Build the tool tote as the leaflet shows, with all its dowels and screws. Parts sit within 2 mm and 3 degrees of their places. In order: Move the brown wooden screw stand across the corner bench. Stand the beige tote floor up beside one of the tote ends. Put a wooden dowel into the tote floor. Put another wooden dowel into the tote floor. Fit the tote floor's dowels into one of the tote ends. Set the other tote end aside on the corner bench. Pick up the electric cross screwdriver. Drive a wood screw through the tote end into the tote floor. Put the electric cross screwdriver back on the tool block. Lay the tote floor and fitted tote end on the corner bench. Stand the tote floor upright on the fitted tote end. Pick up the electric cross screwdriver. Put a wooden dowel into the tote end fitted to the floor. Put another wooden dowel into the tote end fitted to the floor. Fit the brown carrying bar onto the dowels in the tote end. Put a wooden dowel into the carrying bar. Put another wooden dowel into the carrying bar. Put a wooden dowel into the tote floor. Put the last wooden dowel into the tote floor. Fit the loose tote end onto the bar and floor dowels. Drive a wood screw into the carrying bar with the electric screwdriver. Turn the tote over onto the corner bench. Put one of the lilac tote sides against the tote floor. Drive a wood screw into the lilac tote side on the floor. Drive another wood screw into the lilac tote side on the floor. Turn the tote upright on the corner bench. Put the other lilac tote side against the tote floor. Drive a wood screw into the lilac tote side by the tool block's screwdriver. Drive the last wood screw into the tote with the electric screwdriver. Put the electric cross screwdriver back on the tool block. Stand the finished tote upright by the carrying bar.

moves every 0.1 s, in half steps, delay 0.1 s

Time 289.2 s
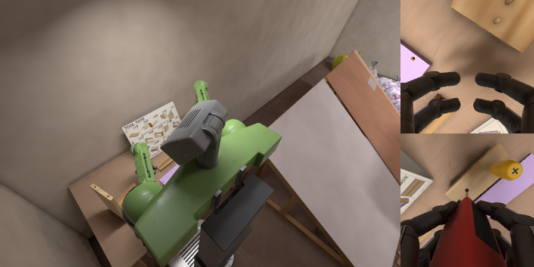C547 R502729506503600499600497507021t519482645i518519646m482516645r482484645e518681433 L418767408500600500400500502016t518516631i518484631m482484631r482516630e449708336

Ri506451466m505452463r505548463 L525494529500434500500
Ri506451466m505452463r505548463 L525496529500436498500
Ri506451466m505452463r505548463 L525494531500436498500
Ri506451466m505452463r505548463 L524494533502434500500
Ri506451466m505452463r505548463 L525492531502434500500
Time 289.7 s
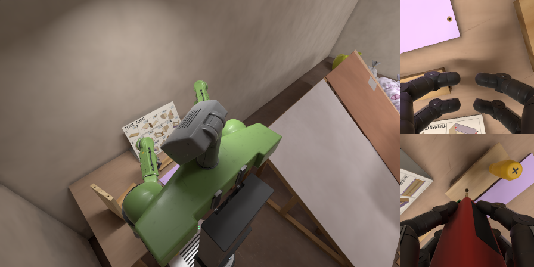C547 R502729506503600499600497507021t519482645i518519646m482516645r482484645e518682433 L425766417500600500419500442016t518516631i518484631m482484631r482516630e449703343

Ri506451466m505452463r505548463 L525494531502436500500
Ri506451466m505452463r505548463 L525492531500436500500
Ri506451466m505452463r505548463 L525494531500436500500
Ri506451466m505452463r505548463 L525494531502434500500
Ri506451466m505452463r505548463 L527494531502434500500
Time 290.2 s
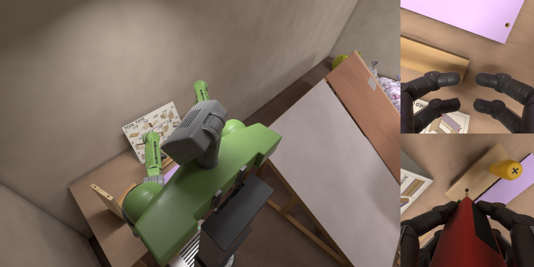C547 R502729506503600499600497507021t519482645i518519646m482516645r482484645e518682433 L432764426499600499465499406016t518516631i518484631m482484631r482516630e450697351

Ri506451466m505452463r505548463 L527494531500436500500
Ri506451466m505452463r505548463 L525494531500436500500
Ri506451466m505452463r505548463 L525494531502436500500
Ri506451466m505452463r505548463 L525492529502436500500
Ri506451466m505452463r505548463 L525492529502436500500
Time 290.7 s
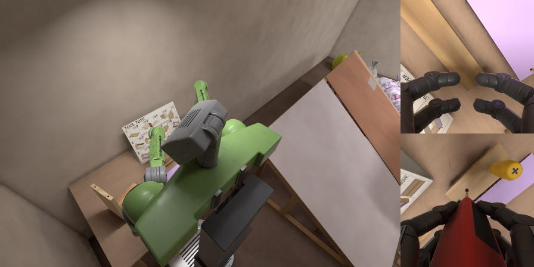C547 R502729506503600499600497507021t519482645i518519646m482516645r482484645e518682433 L439763435500600499522499403016t518516631i518484631m482484631r482516630e452691360

Ri506451466m505452463r505548463 L523492527502438500500
Ri506451466m505452463r505548463 L521494527502442500500
Ri506451466m505452463r505548463 L518494520502454500500
Ri506451466m505452463r505548463 L513496514502468500500
Ri506451466m505452463r505548463 L505496505500482500500
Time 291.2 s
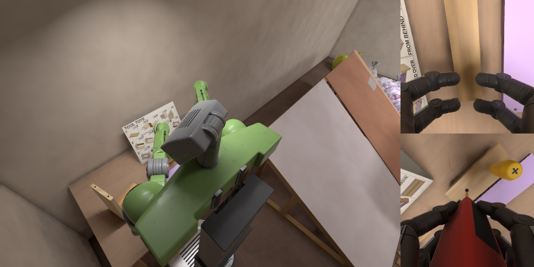C547 R502729506503600499600497507021t519482645i518519646m482516645r482484645e518682432 L444762443500600499568499427016t518516631i518484631m482484631r482516630e454686367

Ri506451466m505452463r505548463
Ri506451466m505452463r505548463 L500498496
Ri506451466m505452463r505548463 L500498496502500500500
Ri506451466m505452463r506548463 L500498496
Ri506451466m505452463r506548463
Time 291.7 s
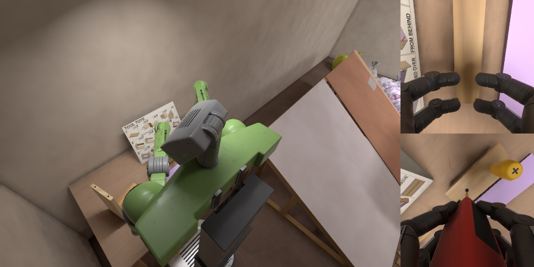C547 R502729506503600499600497507021t519482645i518519646m482516645r482484645e518681432 L445762444500600499574499432016t518516631i518484631m482484631r482516630e454686368

Ri506451466m505452463r506548463
Ri506451466m505452463r506548463
Ri506451466m506452463r506548463 Lt500503500i500497500m500497500r500503500
Ri506451466m506452463r506548463e500496504 L500504496t500508500i500492500m500491500r500508500e500512504
Ri506451466m506452463r506548463 L500512496t500513501i500487500m500486500r500514500
Ri506451466m506452463r506548463 L501522494t500515504i500483505m500483505r500517505
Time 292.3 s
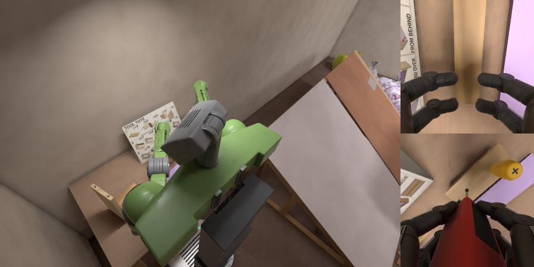C547 R502729506503600499600497507021t519482645i518519646m482516645r482484645e518681432 L445763444500600499574500432025t518521631i518480631m482480631r482520630e454687368

Ri506451466m506452463r506548463 L500524496t500515509i500481512m500482512r500519512
Ri506451466m506452463r506548463 L501532494t500516515i500487514m500487514r500513514
Ri506451466m506452463r506548463 L502532496i500489511m500489511r500511511
Ri506451466m506452463r506548463 L501536494
Ri506451466m506452463r506548463 L500540496
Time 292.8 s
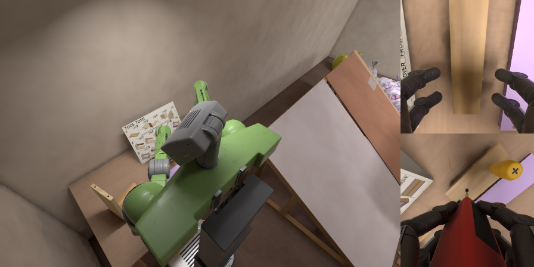C547 R502729506503600499600497507021t519482645i518519646m482516645r482484645e518681432 L445771444500600499574499432071t518544646i518457646m482457646r482543645e454691369

Ri506451466m506452463r506548463 L500544496
Ri506451466m506452463r506548463 L500544498502500498500
Ri506451466m506452463r506548463 L498536496t500500499
Ri506451466m506452463r506548463 L498522496
Ri506451466m506452463r506548463 L500508496
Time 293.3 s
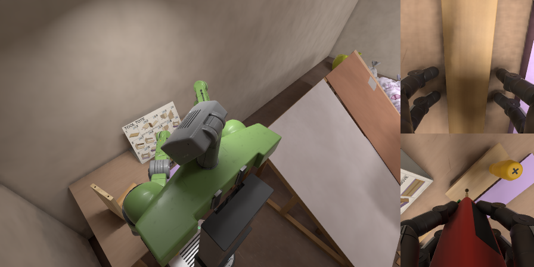C547 R502729506503600499600497507021t519482645i518519646m482516645r482484645e518681432 L445782444501600499574499432073t518544647i518455647m482455647r482545647e454695371

Ri506451466m506452463r506548463 L501504494
Ri506451466m506452463r506548463
Ri506451466m506452463r506548463
Ri506451466m506452463r506548463 Lt500496496i500503497m500503497r500497497
Ri506451466m506452462r506548463 Lt500492490i500509489m500509489r500491489
Ri506451466m506452462r506548463 Lt500489486i500513484m500513484r500487484
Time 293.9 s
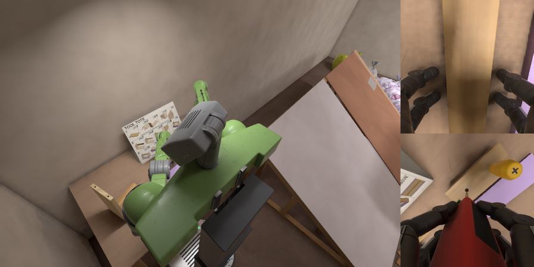C547 R502729506503600499600497507021t519482645i518519646m482516645r482484645e518681433 L445782444500600500574500433072t518543646i518456646m482455646r482545646e454695371

Ri506451466m506452463r506548463 Lt500489488i500511487m500511487r500489487
Ri506451466m506452463r506548463 Lt500492493i500510493m500510493r500493495
Ri506451466m506452463r506548463 Lt500491500i500508500m500508500r500492500
Ri506451466m506452462r506548463 Lt500486503i500524495m500524495r500476495
Ri506451466m506452462r506548463 Lt500474496i500537484m500536484r500463483
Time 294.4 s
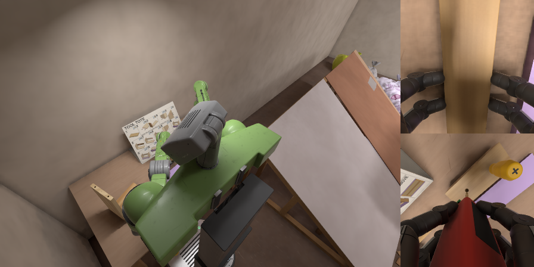C547 R502729506503600499600497507021t519482645i518519646m482516645r482484645e518681432 L445783444500600500574499432051t518533634i518467633m482467632r482534633e454696371

Ri506451466m506452462r506548463 Lt500472492i500540479m500539479r500460479
Ri506451466m506452463r506548463 Lt500470489i500538480m500538480r500460478
Ri506451466m506452463r506548463
Ri506451466m506452462r506548463 Lt500469486m500536481r500462480
Ri506451466m506452462r506548463 Li500537481
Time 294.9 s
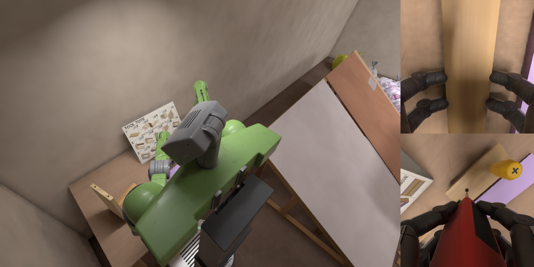C547 R502729506503600499600497507021t519482645i518519646m482516645r482484645e518681432 L445782444501600500574499432048t518533640i518469634m482469633r482532634e454695371

Ri506451466m506452462r506548463
Ri506451466m506452462r506548463
Ri506451466m506452462r506548463
Ri506451466m506452462r506548463 Lt501469485m500537482r500462481
Ri506451466m506452462r506548463 Lt501477492i500528489m500527489r500471489
Ri506451466m506452462r506548463 Lt500493498i500509498m500509498r500491498
Ri506451466m506452462r506548463 Lt499501501i500500501m500500501r500500501
Ri506451466m506452462r506548463 Lt499501502i500499503m500499503r500501503
Ri506451466m506452462r506548463 Lt500501502i500499504m500499504r500501504
Ri506451466m506452462r506548463 Lt500502503i500500504m500499504r500502505
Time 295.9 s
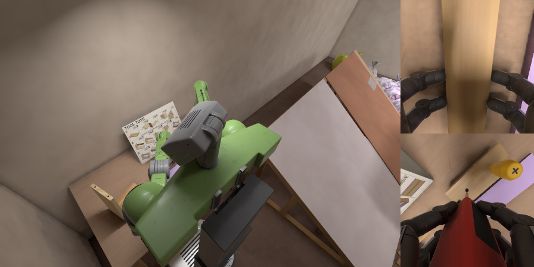C547 R502729506503600499600497507021t519482645i518519646m482516645r482484645e518681432 L445782444501600499574499432053t518535642i518466636m482466636r482534635e454695371

Ri506451466m506452462r506548463 Lt500502503i500500504m500500504r500502505
Ri506451466m506452462r506548463 Li500500504m500500504r500501505
Ri506451466m506452462r506548463 Lr500500502
Ri506451466m506452462r506548463 Li500500501m500500501
Ri506451466m506452462r506548463 Lt500503500m500501499
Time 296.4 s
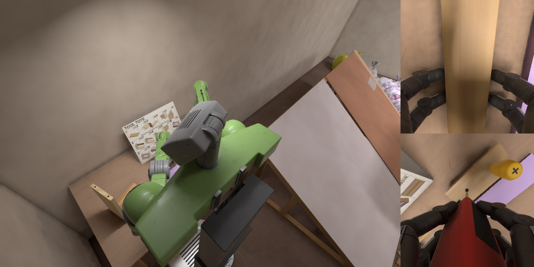C547 R502729506503600499600497507021t519482645i518519646m482516645r482484645e518681432 L445782444501600500574499432055t518536645i518465642m482465642r482536642e454695371

Ri506451466m506452462r506548463 Lt500505501i500501499
Ri506451466m506452462r506548463
Ri506451466m506452462r506548463 Lt500504501
Ri506451466m506452462r506548463
Ri506451466m506452462r506548463 Lt499503501
Ri506451466m506452462r506548463
Ri506451466m506452462r506548463
Ri506451466m506452462r506548463
Ri507451466m506452462r506548463 Lt501502496i500498495m500498495r500501495
Ri507451466m506452462r506548463 Lt501497491i500499493m500500493r500499493
Ri507451466m506452462r506548463 Lt501493486i500500493r500498493
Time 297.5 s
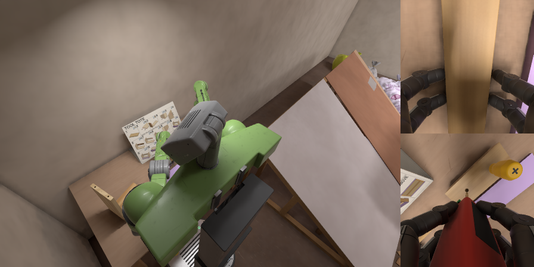C547 R502729506503600499600497507021t519482645i518519646m482516645r482484645e518681432 L445782444501600500574499433059t517540645i518465640m482465640r482536640e454695371

Ri507451466m506452462r506548463 Lt501495493i500502494m500502494r500497494
Ri507451466m506452462r506548463 Lt501498497r500501500
Ri507451466m506452462r506548463 Lt500495502i500509498m500509498r500492498
Ri507451466m506452462r506548463 Lt500485500i500523493m500523493r500476492
Ri507451466m506452462r506548463 Lt500475495i500533486m500533486r500465483
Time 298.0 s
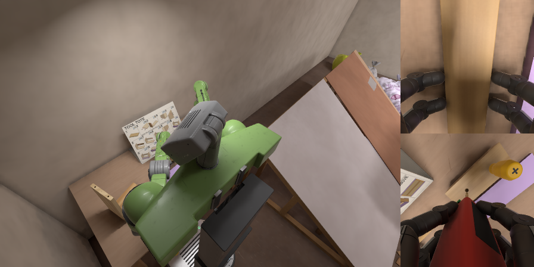C547 R502729506503600499600497507021t519482645i518519646m482516645r482484645e518681432 L445783444501600500574499432052t519535635i518467632m482467632r482534634e454696371

Ri507451466m506452462r506548463 Lt500478495i500527489m500527489r500471487
Ri507451466m506452462r506548463 Lt500482495i500524491m500524491r500475490
Ri507451466m506452462r506548463 Lt500485496i500521493m500521493r500478493
Ri507451466m506452462r506548463 Lt500488497i500518495m500518495r500482495
Ri507451466m506452462r506548463 Lt500490498i500515496m500515496r500485496
Ri507451466m506452462r506548463 Lt500491498i500512497m500513497r500487497
Ri507451466m506452462r506548463 Lt500492498i500511497m500511497r500488497
Ri507451466m506452462r506548463 Li500510497m500510497r500489497
Ri507451466m506452462r506548463 Lr500489498
Ri507451466m506452462r506548463 Lt500494499i500507498m500507498r500493498
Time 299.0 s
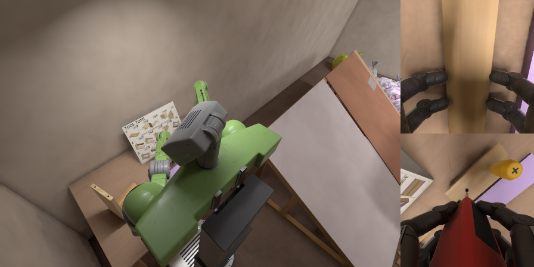C547 R502729506503600499600497507021t519482645i518519646m482516645r482484645e518681433 L445782444500600500574500432050t518535640i518469634m482469633r482532634e454695371

Ri507451466m506452462r506548463 Lt500498500i500502500m500502500r500498500
Ri507451466m506452462r506548463 Lt500501501i500500501m500500501r500500501
Ri507451466m506452462r506548463 Li500499503m500499503r500501503
Ri507451466m506452462r506548463 Lt500503503i500498504m500498504r500502504
Ri507451466m506452462r506548463 Li500497505m500497505r500503505
Ri507451466m506452462r506548463 Lt500507506i500493510m500493510r500506510
Ri507451466m506452462r506548463 Lt500507505i500490511m500490511r500509511
Ri507451466m506452462r506548463 Lt500505503i500492507m500492507r500506506
Ri507451466m506452462r506548463 Lt500504499i500497501m500497501
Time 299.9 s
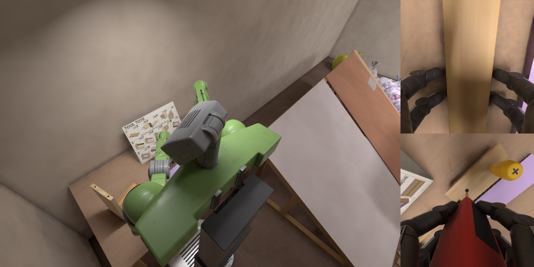C547 R502729506503600499600497507021t519482645i518519646m482516645r482484645e518681433 L445782444501600500574499432063t518540646i518460644m482460644r482541644e454695371

Ri507451466m506452462r506548463 Lt500512500i500499499
Ri507451466m506452462r506548463 Lt500513500
Ri507451466m506452462r506548463 Lt500505501
Ri507451466m506452462r506548463 Lt500494500r500501500
Ri507451466m506452462r506548463 Lt500491500
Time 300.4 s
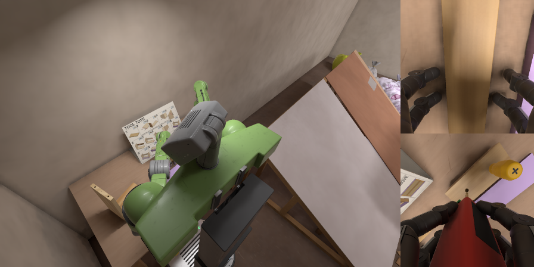C547 R502729506503600499600497507021t519482645i518519646m482516645r482484645e518681433 L445782444501600500574499432079t518553647i518457645m482458645r482543646e454695371

Ri507451466m506452462r506548463 Lt500493499
Ri507451466m506452462r506548463 Lt500490499i500513498m500513498r500486498
Ri507451466m506452462r506548463 Lt500477497i500532493m500532493r500468493
Ri507451466m506452462r506548463 L501500494t500500499i500498500m500498500r500502500
Ri507451466m506452462r506548463 L500494496i500489501m500489501r500510501
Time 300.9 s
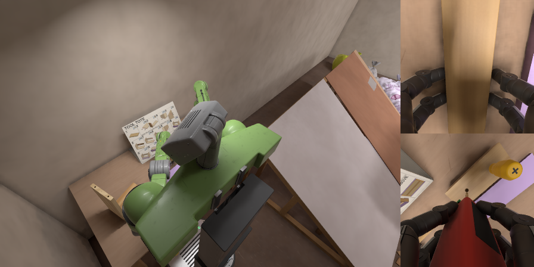C547 R502729506503600499600497507021t519482645i518519646m482516645r482484645e518681432 L445782444501600500574499432050t518535646i518469644m482468644r482534644e454695371

Ri507451466m506452462r506548463 L500484496t500510499i500485501m500486501r500511500e500504498
Ri507451466m506452462r506548463 L500472496t500505500i500491500m500492501r500507500e501508494
Ri507451466m506452462r506548463 L500464496t500501500i500498500m500498500r500502500e501510492
Ri507451466m506452462r506548463e500498504 L500468496i500501500m500501500r500499500e500508496
Ri507451466m506452462r506548463 L501478494i500502500e500502500
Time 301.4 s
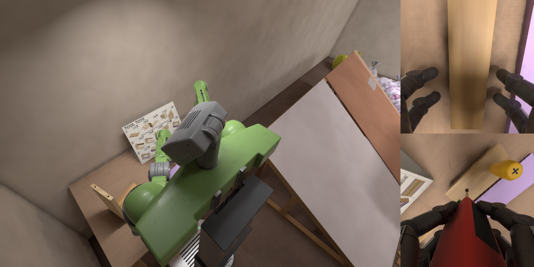C547 R502729506503600499600497507021t519482645i518519646m482516645r482484645e518681432 L445777444501600500574500432073t518544645i518455645m482456645r482544645e454697369

Ri507451466m506452462r506548463e500494504 L498488496e500500504
Ri507451466m506452462r506548463
Ri507451466m506452462r507548463
Ri507451466m506452462r507548463
Ri507451466m506452462r507548463
Ri507451466m506452462r507548463 Lt500505502i500495502m500495502r500505502
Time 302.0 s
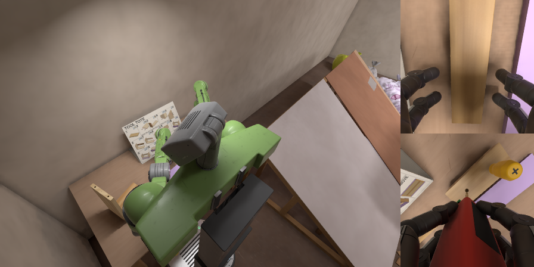C547 R502729506503600499600497507021t519482645i518519646m482516645r482484645e518681432 L445775444501600500574499432071t518544645i518456645m482456645r482543645e454698368

Ri507451466m506452462r507548463 Lt500515503i500485503m500485503r500515503
Ri507451466m506452462r507548463 Lt500524502i500475502m500475502r500525502
Ri507451466m506452462r507548463 Lt500522501i500475500m500475500r500525500
Ri507451466m507452462r507548463
Ri507451466m507452462r507548463 Lt500509499
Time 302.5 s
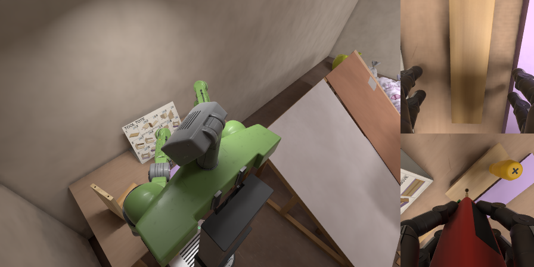C547 R502729506503600499600497507021t519482645i518519646m482516645r482484645e518681432 L445775444501600500574499432123t518569648i518430648m482430648r482570648e454698368

Ri507451466m507452462r507548463
Ri507451466m507452462r507548463 Lt500502499
Ri507451466m507452462r507548463 Lt500495500i500504500m500504500r500497500
Ri507451466m507452462r507548463 Lt500489500i500509500m500509500r500491500
Ri507451466m507452462r507548463 Lt500489500i500511500m500511500r500489500
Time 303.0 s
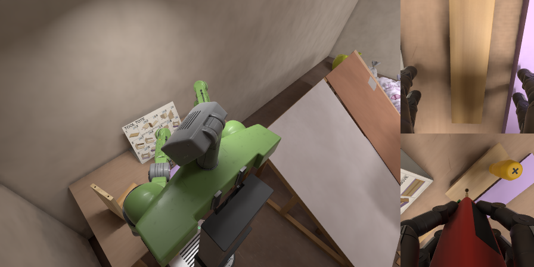C547 R502729506503600499600497507021t519482645i518519646m482516645r482484645e518681432 L445775444500600500574499432126t518571647i518428647m482428647r482572647e454698368

Ri507451466m507452462r507548463 Lt500491499i500510499m500510499r500489499
Ri507451466m507452462r507548463 Lt500493499i500510499m500510499r500490499
Ri507451466m507452462r507548463 Lt500494499i500510499m500510499r500489499
Ri507451466m507452462r507548463 Lt500495500i500511500m500511500r500488500
Ri507451466m507452462r507548463 Lt500494500i500512500m500512500r500488500
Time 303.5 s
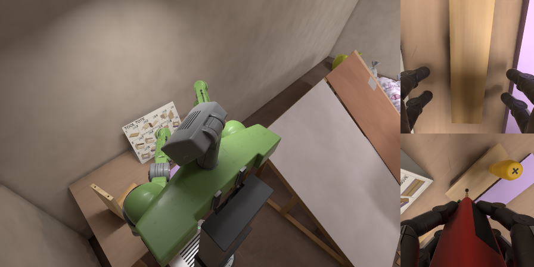C547 R502729506503600499600497507021t519482645i518519646m482516645r482484645e518681432 L445775444501600500574499432096t518557646i518445646m482445646r482554646e454698368

Ri507451466m507452462r507548463 Lt500493500i500506500m500506500r500494500
Ri507451466m507452462r507548463 Lt500492500i500505500m500505500r500496500
Ri507451466m507452462r507548463 Lt500492500r500498500
Ri507451466m507452462r507548463 Lt500493501i500518499m500518499r500482499
Ri507451466m507452462r507548463 Lt500501500i500501500m500501500r500499500
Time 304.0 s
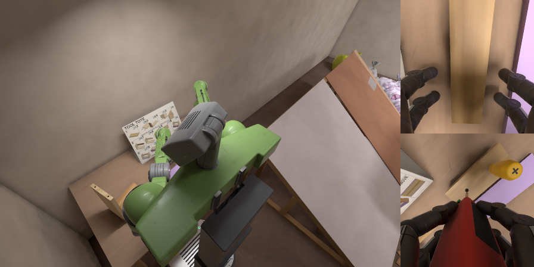C547 R502729506503600499600497507021t519482645i518519646m482516645r482484645e518681432 L445775444501600500574499432078t518548646i518454646m482454647r482546646e454698368

Ri507451466m507452462r507548463 Lt500501500i500501500m500501500r500499500
Ri507451466m507452462r507548463 L500498496t500500499i500493500m500493500r500508500
Ri507451466m507452462r507548463 L500500496t500498500i500496500m500496500
Ri507451466m507452462r507548463 L502502496r500503500
Ri507451466m507452462r507548463 L500504496
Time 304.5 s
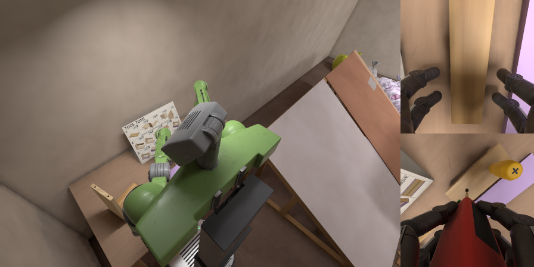C547 R502729506503600499600497507021t519482645i518519646m482516645r482484645e518681432 L445775444501600500574499432073t518545646i518457646m482457646r482544646e454698368

Ri507451466m507452462r507548463 L500504496
Ri507451466m507452462r507548462 L500506496500500502500
Ri507451466m507452462r507548462 L500510496
Ri507451466m507452462r507548463 L500520496
Ri507451466m507452462r507548463 L498526496
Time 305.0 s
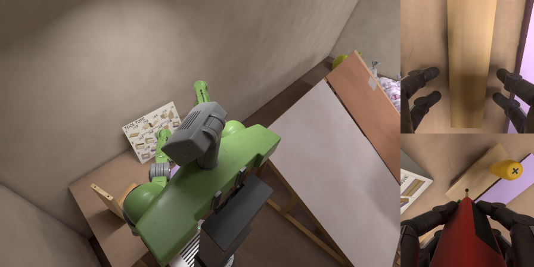C547 R502729506503600499600497507021t519482645i518519646m482516645r482484645e518681432 L445777444500600499574500432073t518545647i518456647m482456647r482544646e454699369

Ri507451466m507452462r507548463 L498522496
Ri507451466m507452462r507548462 L500514496
Ri507451466m507452462r507548462
Ri507451466m507452462r507548462 L501504494
Ri507451466m507452462r507548462 L501504494
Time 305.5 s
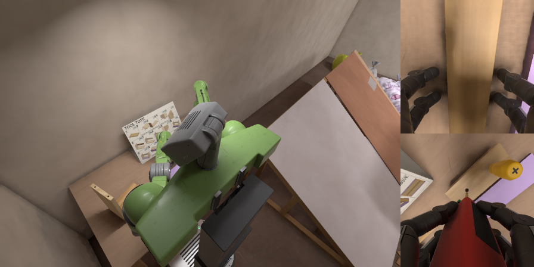C547 R502729506503600499600497507021t519482645i518519646m482516645r482484645e518681432 L445782444500600500574500432073t518545647i518456646m482456646r482544646e454700369

Ri507451466m507452462r507548462
Ri507451466m507452462r507548462 Lt500497500i500503500m500503500r500496500
Ri507451466m507452462r507548462 Lt500491500i500509500m500509500r500491500
Ri507451466m507452462r507548462 Lt500488500i500512500m500512500r500488500
Ri507451466m507452462r507548462 Lt500488500i500512500m500512500r500488500
Ri507451466m507452462r507548462 Lt500496500i500512500m500512500r500488500
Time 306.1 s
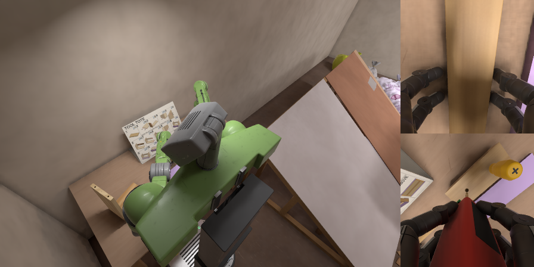C547 R502729506503600499600497507021t519482645i518519646m482516645r482484645e518681432 L445782444499600500574500432057t518536647i518463646m482463646r482537646e454700369

Ri507451466m507452462r507548462 Lt500503499i500512500m500508500r500489500
Ri507451466m507452462r507548462 Lt500497499i500502500m500502500r500499500
Ri507451466m507452462r507548462 Lt500481495i500521494m500521494r500478494
Ri507451466m507452462r507548462 Lt500467490i500540484m500540484r500459484
Ri507451466m507452462r507548462 Lt500462485i500550474m500551474r500449475
Ri507451466m507452462r507548462 Li500550474r500451475
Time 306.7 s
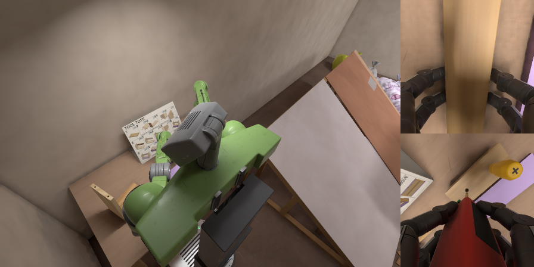C547 R502729506503600499600497507021t519482645i518519646m482516645r482484645e518681432 L445782444499600500574500432049t518532646i518468646m482467646r482532646e454700369

Ri507451466m507452462r507548462 Lr500452476
Ri507451466m507452462r507548462
Ri507451466m507452462r507548462
Ri507451466m507452462r507548462
Ri507451466m507452462r507548462 L501502492
Ri507451466m507452461r507548462 L501492492
Ri507451466m507452461r507548462 L501478494500502500500
Ri507451466m507452461r507548462 L500452500500508502500
Ri507451466m507452462r507548462 L498432504500516504500
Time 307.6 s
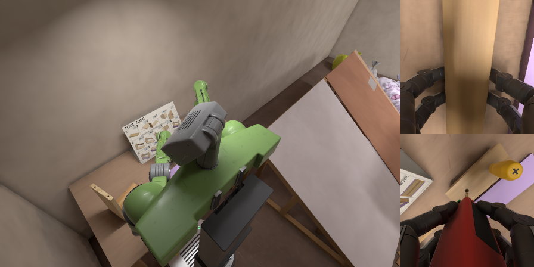C547 R502729507503600499600497507021t519482645i518519646m482516645r482484645e518681432 L445780444499600500573500432048t518532646i518468646m482467646r482531646e454700369

Ri507451466m507452462r507548462 L495424507499528508500
Ri507451466m507452461r507548462 L493428507499538510500
Ri507451466m507452461r507548462 L492438503498546514500
Ri507451466m507452461r507548462 L489452495496550516500
Ri507451466m507452461r507548462 L487462488496552516500
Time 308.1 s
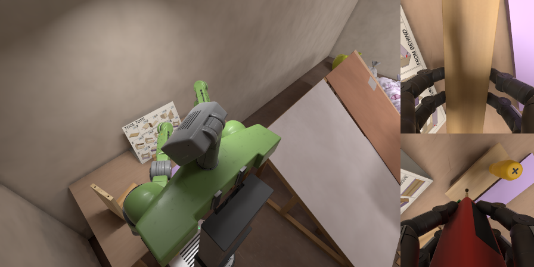C547 R502729506503600499600497507021t519482645i518519646m482516645r482484645e518681432 L443763446490599500548505413048t518532646i518468646m482467646r482531646e456694369

Ri507451466m507452461r507548462 L488466484494552515500
Ri507451466m507452461r507548462 L488472480494552515500
Ri507451466m507452461r507548462 L488474480494550515500
Ri507451466m507452461r507548462 L486478478492550517500
Ri507451466m507452461r507548462 L486478478490550517500
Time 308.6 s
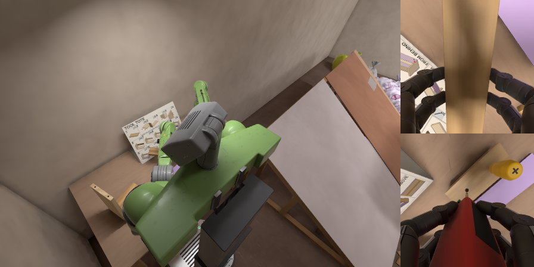C547 R502729506503600499600497507021t519482645i518519646m482516645r482484645e518681432 L439755442476597503503504400048t518532646i518468646m482467646r482531646e458697364

Ri507451466m507452461r507548462 L485480476490550517500
Ri507451466m507452461r507548462 L485482474490550519500
Ri507451466m507452461r507548462 L487486472490550519500
Ri507451466m507452461r507548462 L487488472488548519500
Ri507451466m507452461r507548462 L485488470486548520500
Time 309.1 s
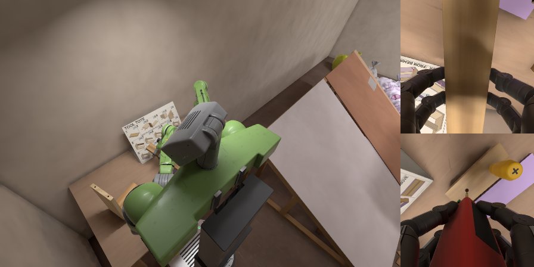C547 R502729506503600499600497507021t519482645i518519646m482516645r482484645e518681432 L435751437463592508458491409048t518532646i518468646m482467646r482531646e460703356

Ri507451466m507452461r507548462 L485490470485548522500
Ri507451466m507452461r507548462 L487490470485548522500
Ri507451466m507452461r507548462 L487490470483546522500
Ri507451466m507452461r507548462 L486492468483544524500
Ri507451466m507452461r507548462 L484494468483544524500
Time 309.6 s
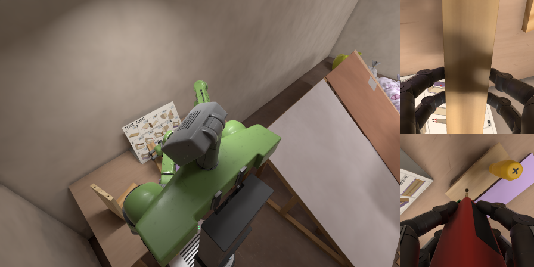C547 R502729506503600499600497507021t519482645i518519646m482516645r482484645e518681433 L431749430450585515429469437048t518532646i518468646m482467646r482531646e462710346

Ri507451466m507452461r507548462 L484494466481544526500
Ri507451466m507452461r507548462 L486494466479542526500
Ri507451466m507452461r507548462 L488498466479542528500
Ri507451466m507452461r507548462 L486498466478542530500
Ri507451466m507452461r507548462 L486498464478540530500
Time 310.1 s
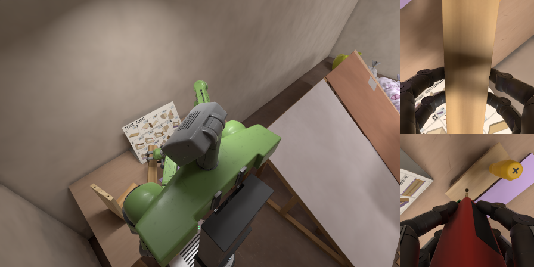C547 R502729506503600499600497507021t519482645i518519646m482516645r482484645e518681433 L427748423439576523421444475048t518531646i518468646m482467646r482531646e463716334

Ri507451466m507452461r507548462 L486498464476538529500
Ri507451466m507452461r507548462 L486498464476536531500
Ri507451466m507452461r507548462 L486498464476536533500
Ri507451466m507452461r507548462 L486500464474534533500
Ri507451466m507452461r507548462 L486502464474532535500
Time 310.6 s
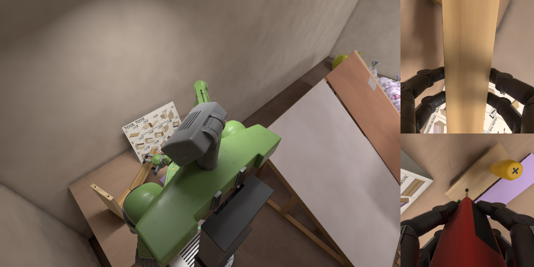C547 R502729506503600499600497507021t519482645i518519646m482516645r482484645e518681433 L423747415429563531438423514048t518531646i518468646m482467646r482531646e463722321

Ri507451466m507452461r507548462 L486500462472532535500
Ri507451466m507452461r507548462 L484500462472530535500
Ri507451466m507452461r507548462 L484502462472528537500
Ri507451466m507452461r507548462 L484504462471528539500
Ri507451466m507452461r507548462 L486502462469526539500
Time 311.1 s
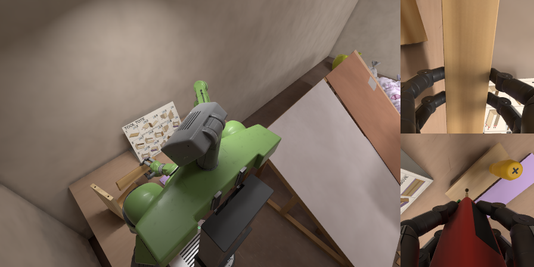C547 R502729506503600499600497507021t519482645i518519646m482516645r482484645e518681433 L419748406421548538473417548048t518531646i518468646m482467646r482531646e462724307

Ri507451466m507452461r507548462 L486502462469524539500
Ri507451466m507452461r507548462 L484504462469522541500
Ri507451466m507452461r507548462 L484504462467520542500
Ri507451466m507452461r507548462 L484504462467518542500
Ri507451466m507452461r507548462 L484504462467516542500
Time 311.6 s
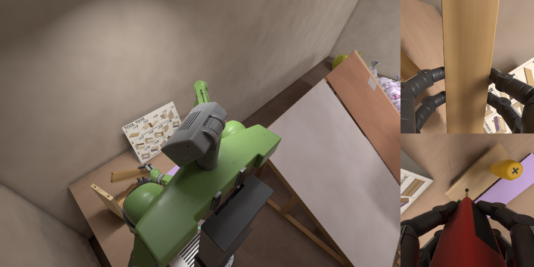C547 R502729506503600499600497507021t519482645i518519646m482516645r482484645e518681433 L415748398415530544513432572048t518531646i518468646m482467646r482531646e461725294

Ri507451466m507452461r507548462 L484506462467514542500
Ri507451466m507452461r507548462 L484504462465514542500
Ri507451466m507452461r507548462 L485506460465512542500
Ri507451466m507452461r507548462 L485506460465510542500
Ri507451466m507452461r507548462 L484506462467508542500
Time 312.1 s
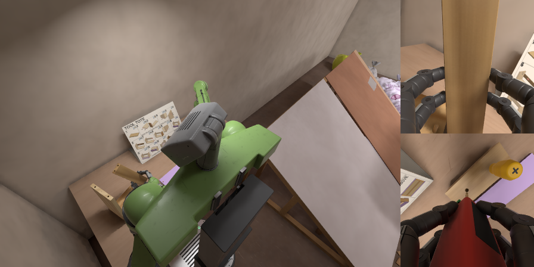C547 R502729506503600499600497507021t519482645i518519646m482516645r482484645e518681433 L411750388413512548542468585048t518531646i518468646m482467646r482531646e460724284

Ri507451466m507452461r507548462 L486506466472506537500
Ri507451466m507452461r507548462 L491504475479504528500
Ri507451466m507452461r507548462 L494502483486502518500
Ri507451466m507452461r507548462 L497500490
Ri507451466m507452461r507548462
